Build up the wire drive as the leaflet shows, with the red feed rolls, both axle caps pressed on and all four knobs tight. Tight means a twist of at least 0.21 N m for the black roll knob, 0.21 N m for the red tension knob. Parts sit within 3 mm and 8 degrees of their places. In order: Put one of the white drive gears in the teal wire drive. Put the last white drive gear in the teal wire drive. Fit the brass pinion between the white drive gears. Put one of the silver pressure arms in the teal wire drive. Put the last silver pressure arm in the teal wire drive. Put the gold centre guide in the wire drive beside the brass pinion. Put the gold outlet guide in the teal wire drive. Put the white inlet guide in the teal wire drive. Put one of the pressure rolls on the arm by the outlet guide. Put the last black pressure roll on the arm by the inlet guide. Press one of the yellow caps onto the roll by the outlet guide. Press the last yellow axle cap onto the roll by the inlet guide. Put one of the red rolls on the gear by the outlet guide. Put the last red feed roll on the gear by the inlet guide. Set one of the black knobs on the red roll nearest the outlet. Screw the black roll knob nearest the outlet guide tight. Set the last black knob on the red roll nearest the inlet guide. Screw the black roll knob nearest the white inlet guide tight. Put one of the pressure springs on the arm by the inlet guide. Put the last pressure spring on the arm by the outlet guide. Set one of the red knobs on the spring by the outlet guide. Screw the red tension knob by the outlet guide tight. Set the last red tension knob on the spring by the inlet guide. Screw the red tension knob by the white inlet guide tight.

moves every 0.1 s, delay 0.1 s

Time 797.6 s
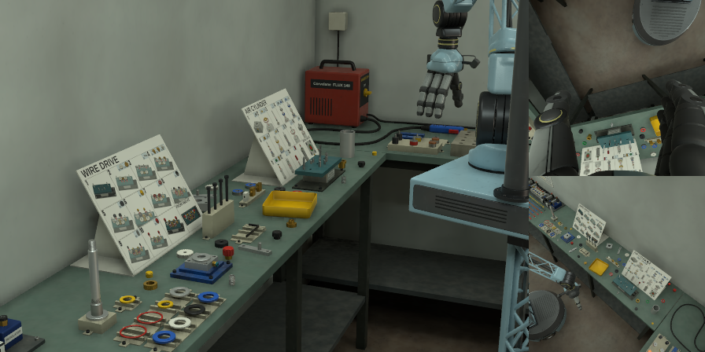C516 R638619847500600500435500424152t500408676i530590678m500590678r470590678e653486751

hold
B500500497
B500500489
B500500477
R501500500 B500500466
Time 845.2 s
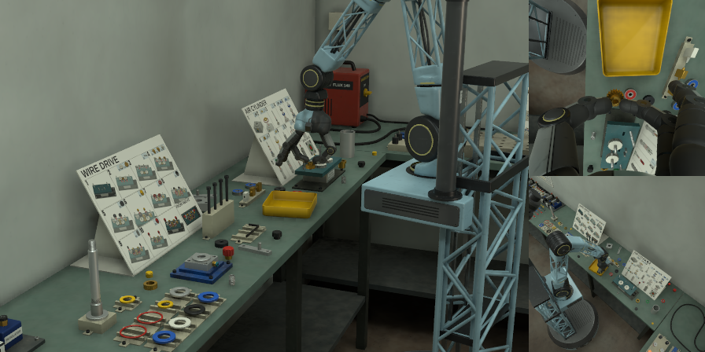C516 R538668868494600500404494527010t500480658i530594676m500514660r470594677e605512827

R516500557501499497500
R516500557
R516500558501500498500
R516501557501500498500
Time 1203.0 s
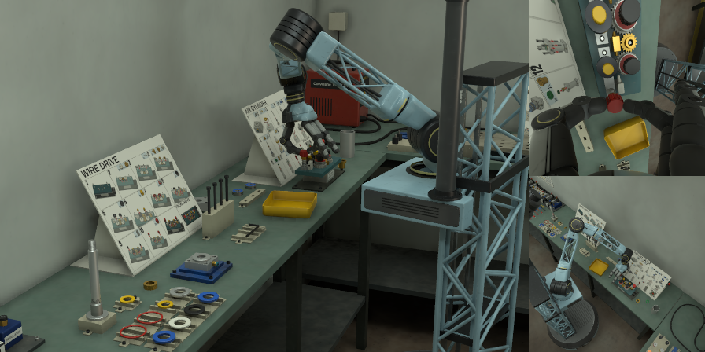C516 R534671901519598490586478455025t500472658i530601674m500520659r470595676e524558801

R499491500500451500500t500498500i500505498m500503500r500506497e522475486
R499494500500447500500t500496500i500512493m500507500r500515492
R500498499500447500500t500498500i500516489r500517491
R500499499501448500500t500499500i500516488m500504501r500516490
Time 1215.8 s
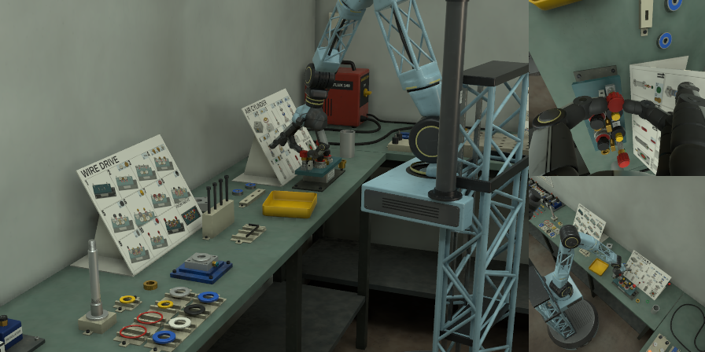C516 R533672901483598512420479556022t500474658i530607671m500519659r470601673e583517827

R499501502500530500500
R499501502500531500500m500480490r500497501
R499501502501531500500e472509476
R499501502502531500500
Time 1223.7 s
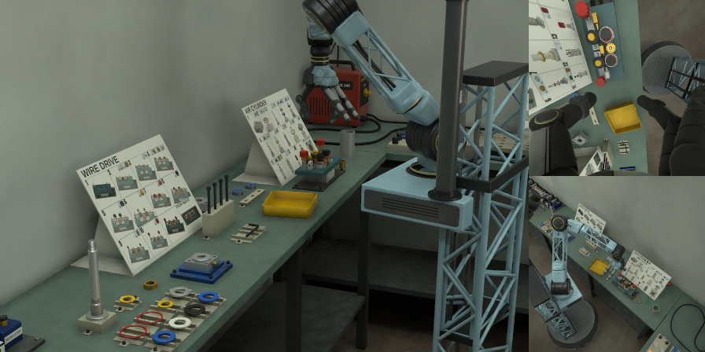C516 R545639896500600500582500443070t500452674i530623658m500546677r470625657e544539785

hold
hold
hold
hold
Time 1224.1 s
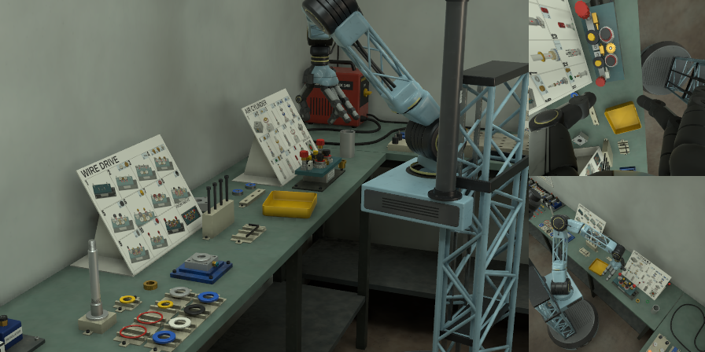C516 R545639896500600500582500443070t500452674i530623658m500546677r470625657e544539785

hold
hold
hold
hold
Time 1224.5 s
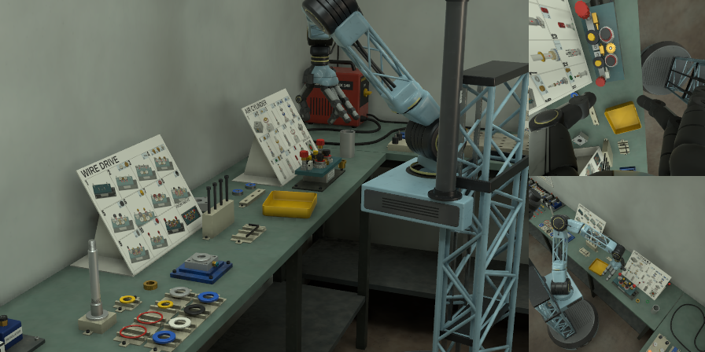C516 R545639896500600500582500443070t500452674i530623658m500546677r470625657e544539785

done
